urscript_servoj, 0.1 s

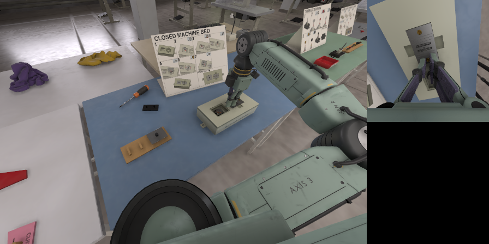R joints 89 103 -82 95 104 -97 -85, 626 -333 79, 0 0 -100, -100 -5 0, 8. Torso joints 618. Base. Head -13 51. Camera 230 -18 492, 62 -15 -77, -23 -97 0
servoj([1.5520, 1.8009, -1.4263, 1.6580, 1.8167, -1.6881, -1.4841])
rq_move(239)
set_torso([0.618])
set_base([0.000, 0.000, 0.0000])
set_head([-0.2349, 0.8845])

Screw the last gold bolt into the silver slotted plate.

servoj([1.5495, 1.8431, -1.4631, 1.6478, 1.8522, -1.6499, -1.0084])
rq_move(255)
set_torso([0.617])
set_head([-0.2335, 0.8841])
